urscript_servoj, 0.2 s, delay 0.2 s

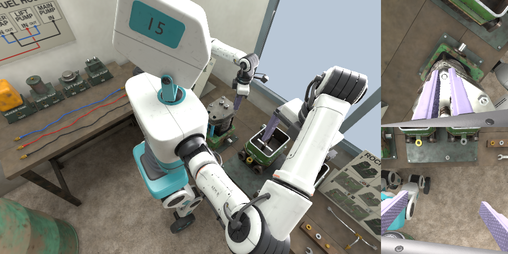R joints 18 129 23 104 -38 115 -152, 247 -365 536, 0 0 -100, 0 -100 0, 128. L joints 98 14 -83 93 -81 98 -137, 421 8 289, 0 0 -100, -60 -80 0, 16. Torso joints 373. Base. Camera -118 -462 1036, 29 51 -81, 87 -49 1
servoj([0.3118, 2.2461, 0.4086, 1.8071, -0.6656, 2.0055, -2.6554]) # right
rq_move(0) # right
servoj([1.7135, 0.2443, -1.4570, 1.6258, -1.4181, 1.7099, -2.3865]) # left
rq_move(223) # left
set_torso([0.373])
set_base([0.000, 0.000, 0.0000])

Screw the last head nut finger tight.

servoj([1.7095, 0.2432, -1.4519, 1.6259, -1.4223, 1.7145, -2.4806]) # left
rq_move(193) # left
set_base([0.000, 0.000, 0.0004])
